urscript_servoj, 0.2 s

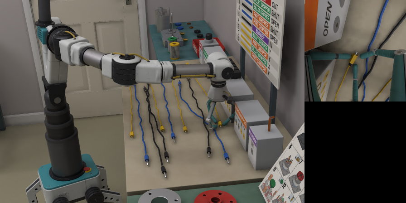R joints 96 75 -96 63 -88 84 17, 546 -615 -20, 0 0 -100, -87 50 0, 30, tips 0 -22 168, 18 11 167, -18 10 167. Torso joints 250. Base. Camera -251 -1905 877, 33 83 -45, 91 -40 -6
servoj([1.6824, 1.3070, -1.6679, 1.0912, -1.5314, 1.4598, 0.3040])
rq_move(212)
set_thumb([0.000, -0.022, 0.168])
set_index([0.018, 0.011, 0.167])
set_middle([-0.018, 0.010, 0.167])
set_torso([0.250])
set_base([0.000, 0.000, 0.0000])

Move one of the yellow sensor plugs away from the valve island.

servoj([1.6814, 1.3072, -1.6684, 1.0913, -1.5312, 1.4587, 0.3043])
rq_move(219)
set_thumb([0.000, -0.017, 0.168])
set_index([0.014, 0.009, 0.167])
set_middle([-0.014, 0.008, 0.168])
set_base([0.000, 0.000, -0.0001])
